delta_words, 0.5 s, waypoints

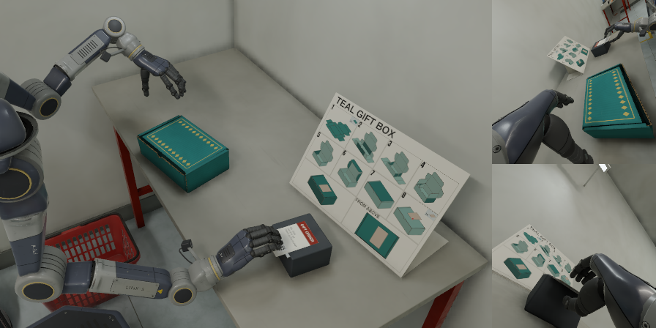R 57 897 736, 87 34 35, 32 -94 13, 37, tips 15 21 125, 21 73 125, 4 73 125, -12 73 122, -28 75 109. L -264 808 1257, 19 98 -8, -90 21 38, 96, tips 15 15 122, 21 -105 124, 4 -109 124, -13 -110 120, -29 -108 100. Base. Camera 1774, 0 66 75, 100 0 0

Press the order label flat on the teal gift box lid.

R right 3 down 1 away 1 tipaway 0 close 1t500500500i500500500m500500500r500500500l500500500 L right 0t500499501i500497498m500500500r500500500l500500500 B500500500
